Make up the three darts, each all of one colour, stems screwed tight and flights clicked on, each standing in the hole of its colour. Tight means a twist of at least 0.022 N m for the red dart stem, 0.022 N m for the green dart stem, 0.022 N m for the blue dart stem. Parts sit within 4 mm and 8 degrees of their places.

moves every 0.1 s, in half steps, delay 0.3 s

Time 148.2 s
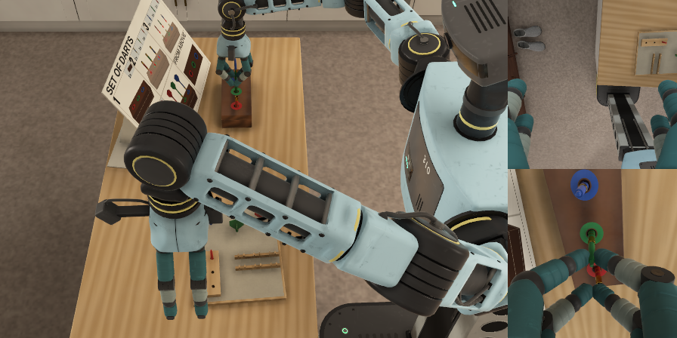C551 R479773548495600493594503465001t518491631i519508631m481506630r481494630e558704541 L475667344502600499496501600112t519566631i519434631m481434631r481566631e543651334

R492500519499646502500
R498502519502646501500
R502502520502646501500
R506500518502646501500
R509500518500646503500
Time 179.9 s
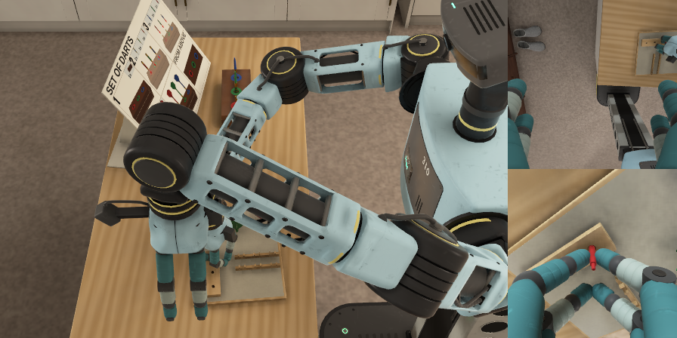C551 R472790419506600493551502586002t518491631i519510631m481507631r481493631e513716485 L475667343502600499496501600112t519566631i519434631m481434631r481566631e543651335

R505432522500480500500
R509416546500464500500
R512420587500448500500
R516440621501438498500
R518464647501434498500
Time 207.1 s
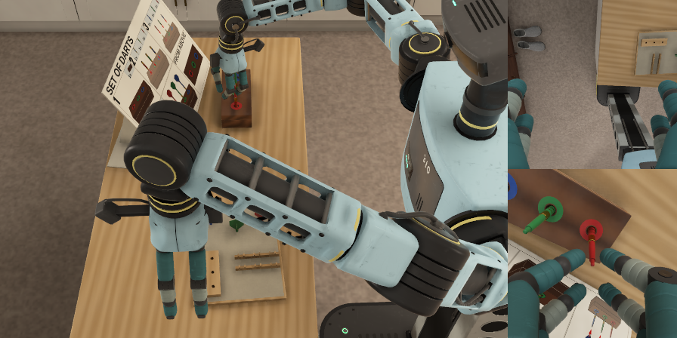C551 R480772536491600498556503418012t518486631i519514631m481514631r481486631e559703541 L475667344502600499496501600112t519566631i519434631m481434631r481566631e543650334

R522498498500358500500
R522498502500358500500
R519498508500358500500
R517498511500358500500
R517498514502360501500
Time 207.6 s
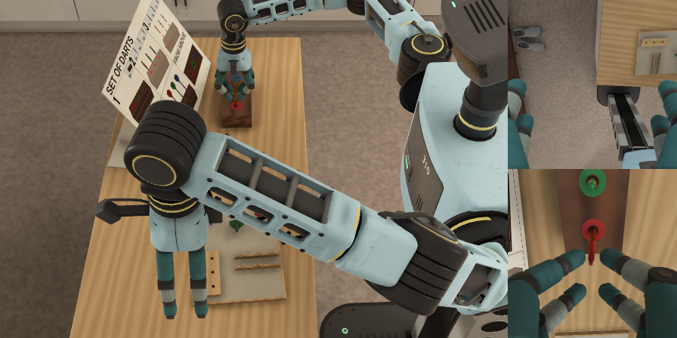C551 R480772532499600491598503519012t518486631i519514631m481514631r481486631e559703541 L475667344502600499496501600112t519566631i519434631m481434631r481566631e543651335

R513500516500360500500
R509498518500360500500
R503498518501358498500
R499498520503358500500
R495500516502358501500
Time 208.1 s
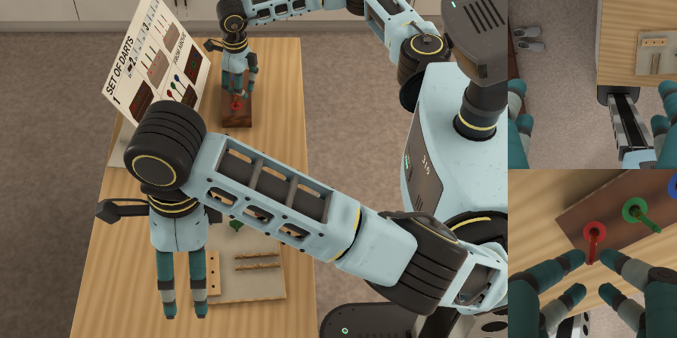C551 R483772531506600494541503591012t518486631i519514631m481514631r481486631e559703541 L475667344502600499496501600112t519566631i519434631m481434631r481566631e543651335

R490500515500360500500e494496501
R487500513500360500500e496494499
R484500510500364500500
R488502506500384500500
R490502502502412501500
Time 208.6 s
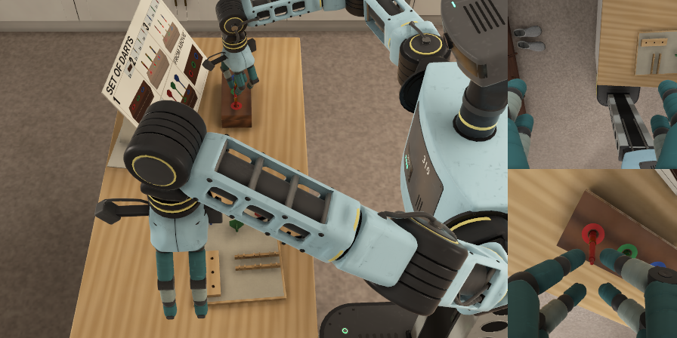C551 R486772533508600504432503573012t518486631i519514631m481514631r481486631e558703541 L475667344502600499496501600112t519566631i519434631m481434631r481566631e543651335

R494500501502448501500
R498500499
hold
hold
hold
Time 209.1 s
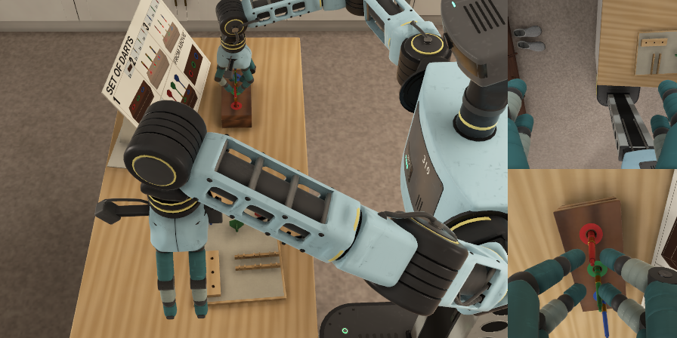C551 R486773535504600509401503513012t518486631i519514631m481514631r481486631e558703541 L475667344502600499496501600112t519566631i519434631m481434631r481566631e543651335

Rt500505500i500494500m500496500r500504500
hold
Rt500505500i500494500m500496500r500504500
Rt500505500i500494500m500496500r500504500
Rt500500499i500499499m500496500r500504500
R504498501t500500499m500496500r500504500
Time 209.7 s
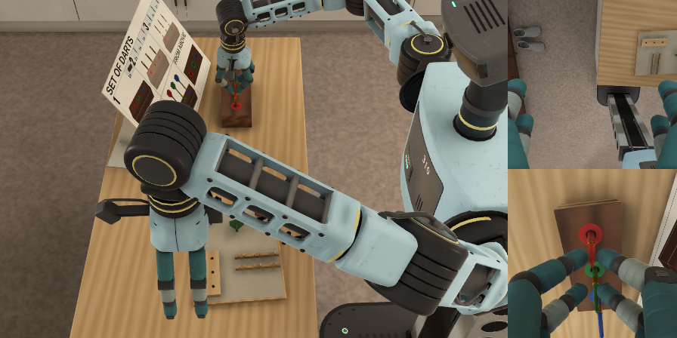C551 R486773535503600509401502511005t518490631i519511631m481511631r481489631e558703541 L475667344502600499496501600112t519566631i519434631m481434631r481566631e543651335

R506500502t500503499i500495498m500499500r500501500
Rt500507498i500490496m500495497r500505497
R506502499500508500500i500490497
R511502496500550500500
R517500495500596500500
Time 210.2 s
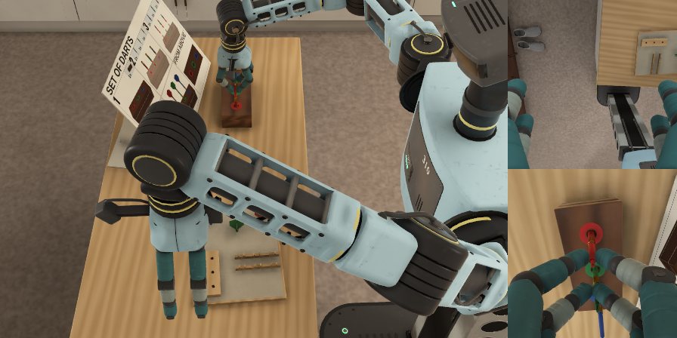C551 R486773536503600509401502511003t518490631i519510631m481507631r481493631e558703541 L475667344502600499496501600112t519566631i519434631m481434631r481566631e543651335

R519500489501630498500
R518500487501644498500
R515500484501646498500
R513500480500646500500
R509502479500646500500
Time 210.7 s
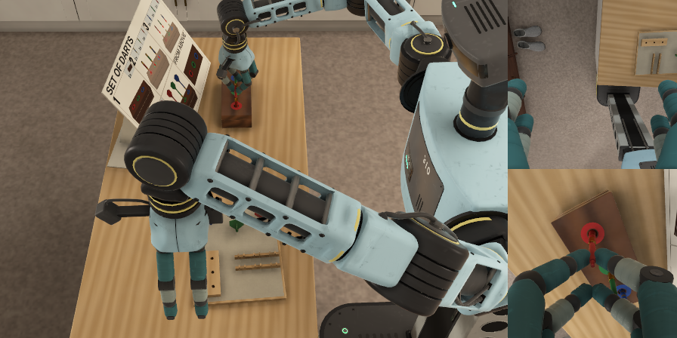C551 R487773534507600506415503553001t518492631i519509632m481506630r481494630e559703541 L475667344502600499496501600112t519566631i519434631m481434631r481566631e543651335

R503502477500646500500e497498500
R499502479500646500500e493496499
R493500479500646500500e496496499
R489500481501646498500e496498499
R487500484500646500500
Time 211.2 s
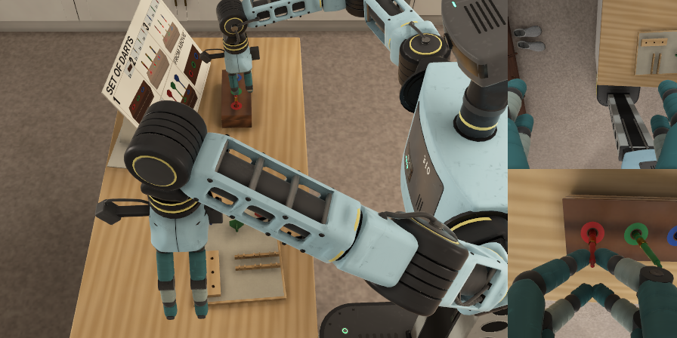C551 R484773531509600497508503600001t518492631i519509632m481506630r481494630e558704541 L475667344502600499496501600112t519566631i519434631m481434631r481566631e543651335

R484500487500646500500
R483502492500646500500
R481502495500646500500
R482502501500648500500
R482500506500648500500
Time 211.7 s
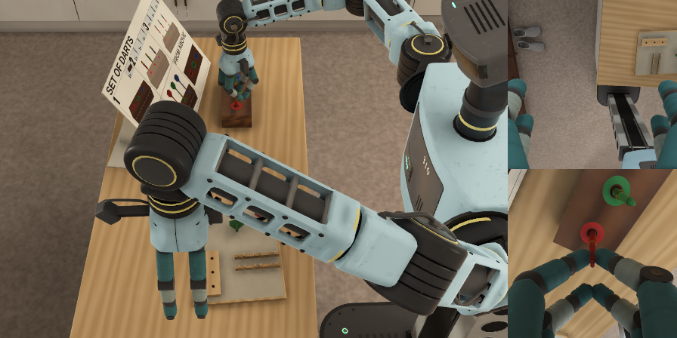C551 R481773532501600491592502538001t518492631i519509632m481506630r481494630e558703541 L475667344502600499496501600112t519566631i519434631m481434631r481566631e543651335

R484500510500646500500
R486500514500646500500
R491502518502646501500
R495502519502646501500e499494502
R499502520502646501500
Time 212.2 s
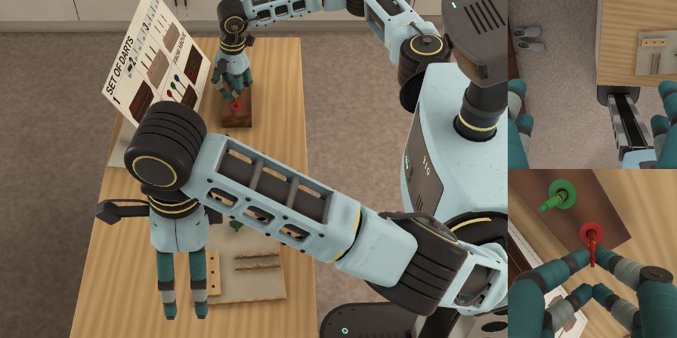C551 R480773535493600495576502434001t518492631i519509632m481506630r481494630e559704541 L475667344502600499496501600112t519566631i519434631m481434631r481566631e543651335

R502500520502646501500
R505500519502646501500
R510500516502646501500
R514500514500638500500
R511500509500598500500
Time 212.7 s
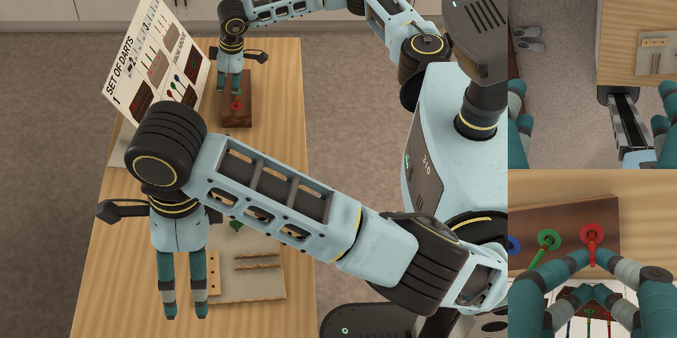C551 R483773538493600506466503406001t518492631i519509632m481506630r481494630e558703541 L475667344502600499496501600112t519566631i519434631m481434631r481566631e543651334

R507500503
R503500500502516501500
hold
hold
hold
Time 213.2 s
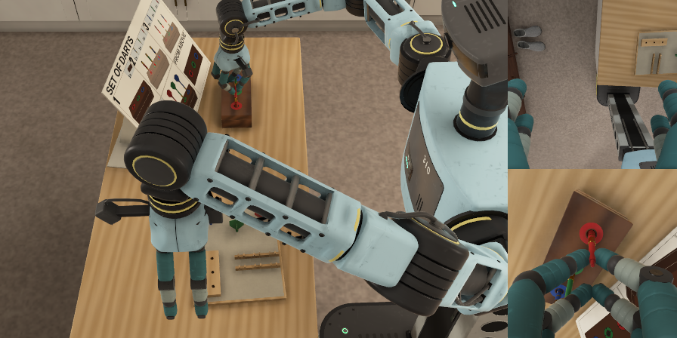C551 R485773537499600509410503456001t518492631i519509632m481506630r481494630e558703541 L475667344502600499496501600112t519566631i519434631m481434631r481566631e543651335

Rt500504499i500493498m500497499r500503499
Rt500501500i500498500m500499500r500501500
Rt500499500i500501500m500501500r500499500
Rt500497500i500503500m500503500r500497500
Rt500495500i500505500m500505500r500495500
R503500500m500503500r500497500
Ri500504499m500503500r500497500
Rt500499499i500502499m500502500r500498500
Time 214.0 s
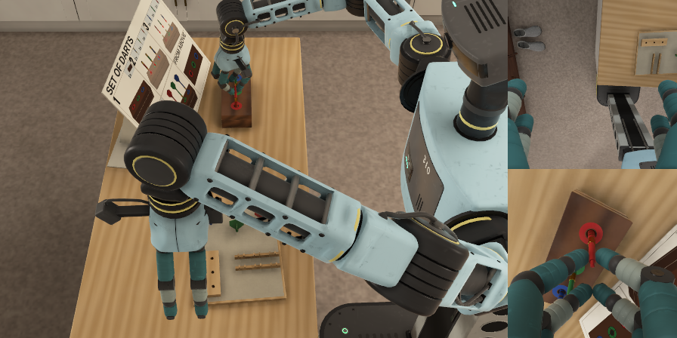C551 R485773537499600509410503456006t518489632i519511632m481508630r481492630e558703541 L475667344502600499496501600112t519566631i519434631m481434631r481566631e543651335

R503498497500492500500i500500499m500503500r500498500
R496494492500452500500m500502501r500498501
R492490488500406500500
R489488481500372500500
R492488478500360500500
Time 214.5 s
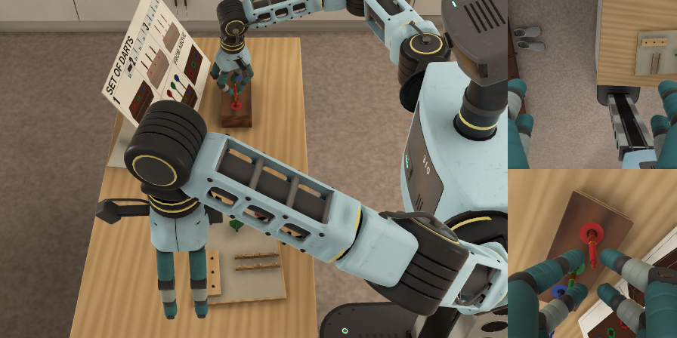C551 R485774537498600509412503453013t518486631i519515631m481513630r481487630e558703541 L475667344502600499496501600112t519566631i519434631m481434631r481566631e543651334

R496492476500356500500e497496500
R500494477500356500500e494496501
R503496477500356500500e496494499
R508498478499356502500
R511498480499354502500
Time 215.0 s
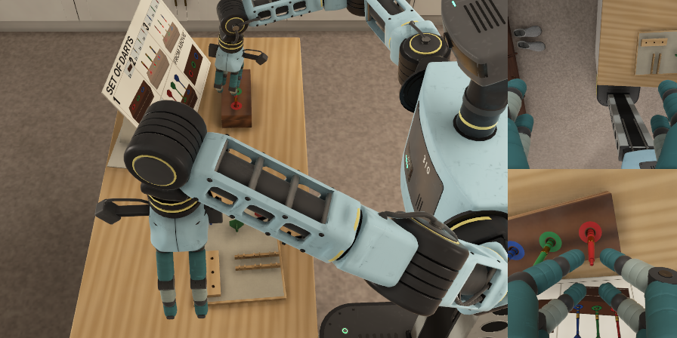C551 R482772537492600503498503400013t518486631i519514631m481514631r481486631e559703541 L475667344502600499496501600112t519566631i519434631m481434631r481566631e543650334

R517500483500354500500
R518498487500356500500
R522498489500356500500
R524498496500356500500
R524498499500356500500
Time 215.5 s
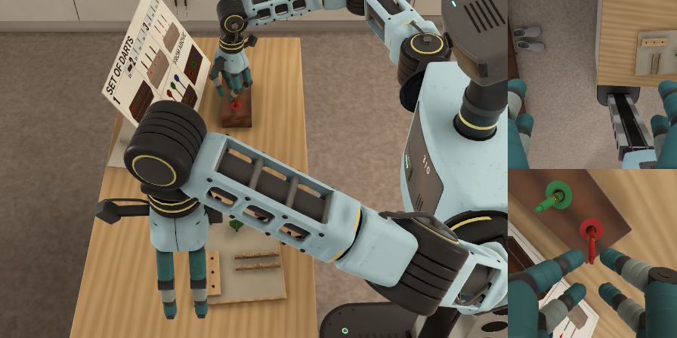C551 R479772534494600493588503452013t518486631i519514631m481514631r481486631e558703541 L475667344502600499496501600112t519566631i519434631m481434631r481566631e543651334

R522496505500356500500
R522498508500356500500
R518498512500354500500
R514498514500354500500e493496499
R510498516500356500500e493496499
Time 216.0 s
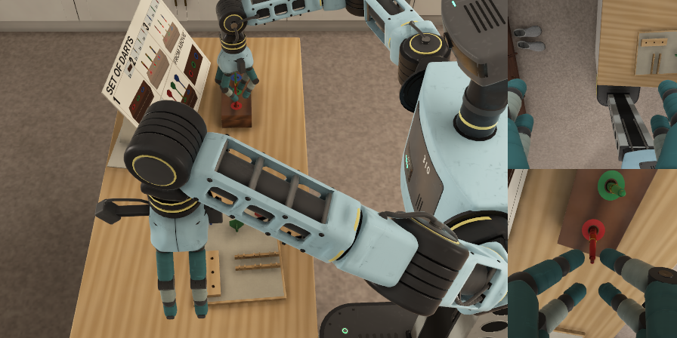C551 R481772531503600491584502555013t518486631i519514631m481514631r481486631e558703541 L475667344502600499496501600112t519566631i519434631m481434631r481566631e543651334

R506498518500356500500e493494499
R502498520500356500500
R497498520500356500500
R493502518500356500500
R490502515500360500500
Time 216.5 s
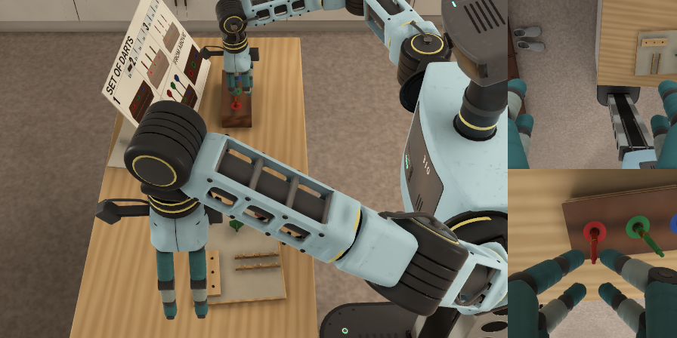C551 R484772531509600497501503600013t518486631i519514631m481514631r481486631e558703541 L475667344502600499496501600112t519566631i519434631m481434631r481566631e543651335

R490504510500382500500
R492502507500410500500
R496500502500448500500
hold
hold
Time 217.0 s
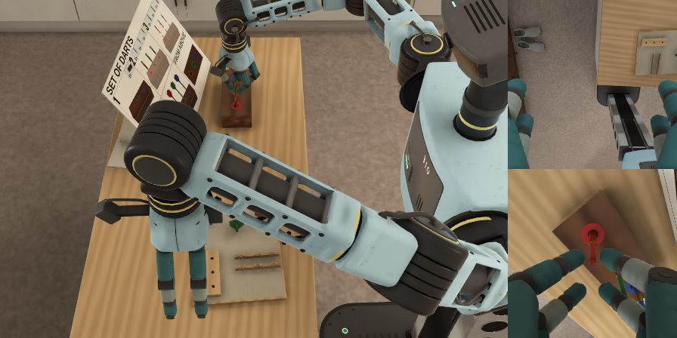C551 R486772534507600506416503555013t518486631i519514631m481514631r481486631e558703541 L475667344502600499496501600112t519566631i519434631m481434631r481566631e543651335

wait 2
Rt500504500i500495500m500495500r500505500
hold
Rt500504500i500495500m500495500r500506500
Rt500504500i500495500m500495500r500506500
Rt500504500i500494500m500495500r500505500
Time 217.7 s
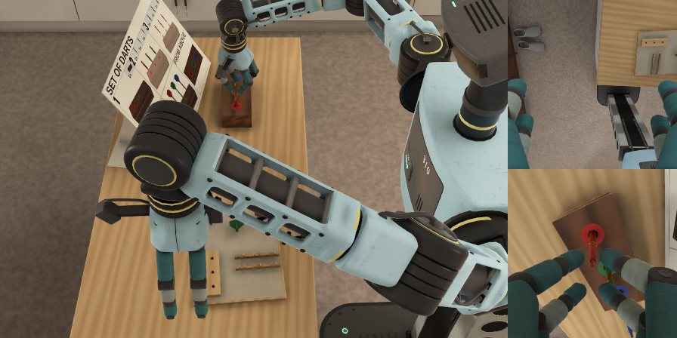C551 R486773534506600507409503541009t518488631i519512631m481512631r481488631e558703541 L475667344502600499496501600112t519566631i519434631m481434631r481566631e543651335

Rt500501500i500496499m500497499r500503499
Rt500503498i500493496m500494497r500506497
R501500498
R503500500t500506498i500492497m500492497r500508497
R503500503m500493497r500507497
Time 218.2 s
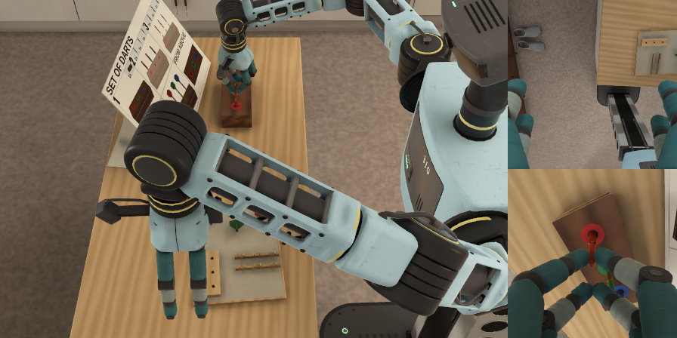C551 R486772534506600507409503541002t518490632i519509632m481507632r481493632e558703541 L475667344502600499496501600112t519566631i519434631m481434631r481566631e543651335

R503500503
R502502501
R504504498500524500500
R511502493500568500500
R516502490502608501500
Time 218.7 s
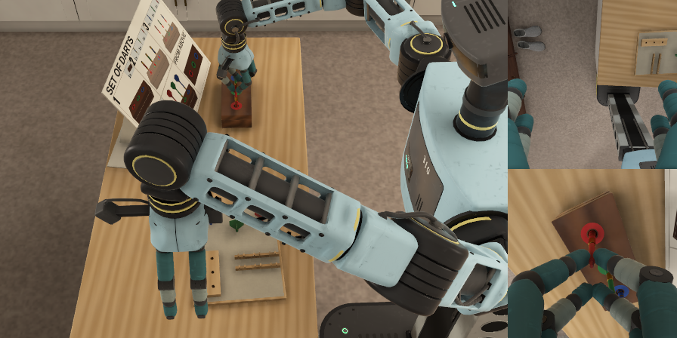C551 R486773535506600507409503541001t518491631i519508632m481506631r481494631e558703541 L475667344502600499496501600112t519566631i519434631m481434631r481566631e543651335

R517502485502632501500
R514502483500638500500
R511502480500640500500e494496501
R506502479500640500500
R502502478500640500500
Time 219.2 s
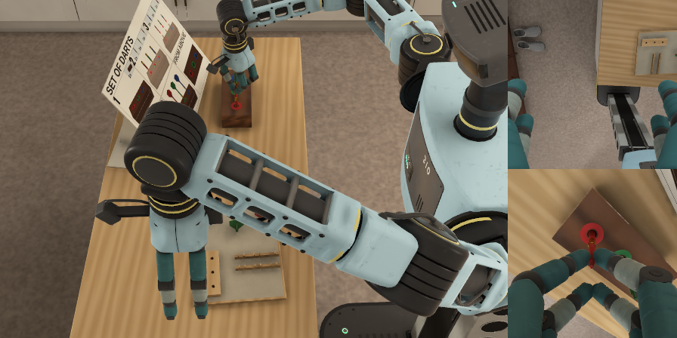C551 R486773533508600502450502586001t518491631i519508632m481506631r481494631e559703541 L475667344502600499496501600112t519566631i519434631m481434631r481566631e543651335

R498502480498640499500
R494502482498640499500
R490502484498640499500
R487502484500638500500
R484502487500638500500
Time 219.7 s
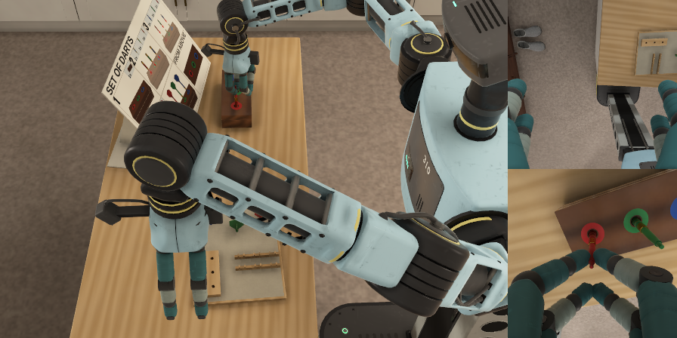C551 R483773531506600494549503587001t518491631i519508632m481506631r481494631e558703541 L475667344502600499496501600112t519566631i519434631m481434631r481566631e543651334

R483502492500640500500
R483502496500640500500
R482502501499640502500
R482502506499640502500e497496500
R484502510499640502500e496494502
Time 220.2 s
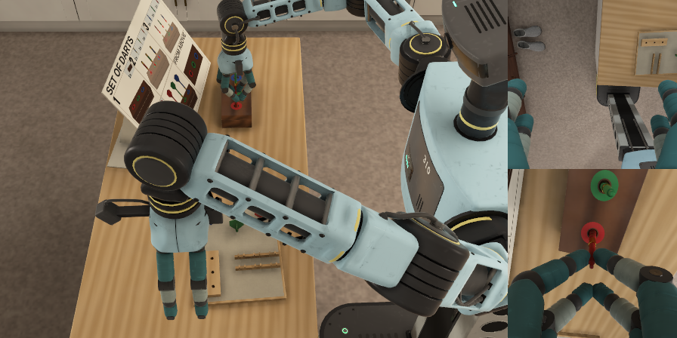C551 R480773533497600492600503502001t518491631i519508632m481506631r481494631e559704541 L475667344502600499496501600112t519566631i519434631m481434631r481566631e543651334

R487502513500640500500
R490502515500640500500
R493502518500640500500
R498502519500640503500
R502502520500638503500
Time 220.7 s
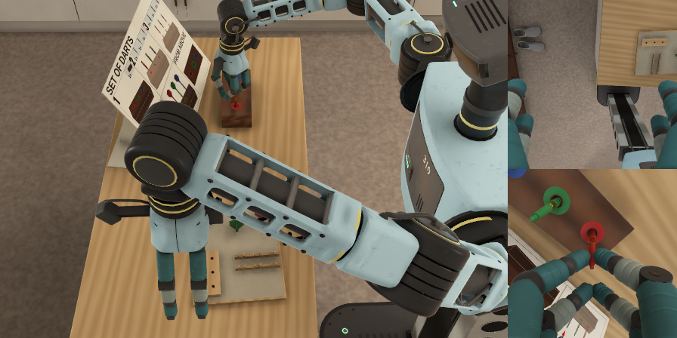C551 R480773536491600497561503421001t518491631i519508632m481506631r481494631e558703541 L475667344502600499496501600112t519566631i519434631m481434631r481566631e543651335

R506502518500638503500
R509502518500640500500
R513502516500640500500
R513502513500616500500
R509502508500570500500
